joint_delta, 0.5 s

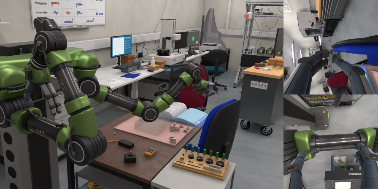R joints 2 78 132 2 111 -1, 252 -228 1261, 0 0 -100, 100 0 0, 126, tips 0 -75 146, 12 74 147, -12 74 147. L joints 43 58 81 -13 -109 -3, 612 788 1126, 54 77 -35, -35 -17 -92, 3, tips 0 10 144, 12 -10 146, -12 -10 146. Torso joints 469. Base. Camera 978 -837 1586, -45 84 -29, 88 48 3

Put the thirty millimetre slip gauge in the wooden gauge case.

L441459565428472067497t500482491i500514494m500516492 B500500500
